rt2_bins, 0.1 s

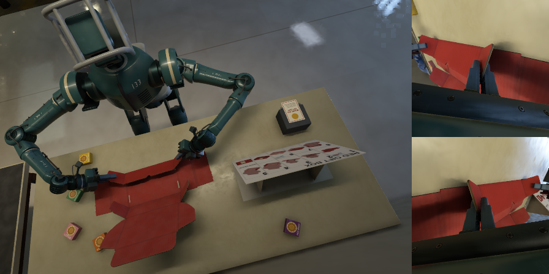R 417 -182 51, -11 71 -70, -39 61 68, 4. L 393 147 53, 3 -71 -70, 28 68 -68, 5. Base. Camera 691 303 962, -38 -1 -93, 20 97 -10

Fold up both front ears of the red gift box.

0 127 128 128 131 121 132 255 127 129 128 127 122 123 255 128 128 128
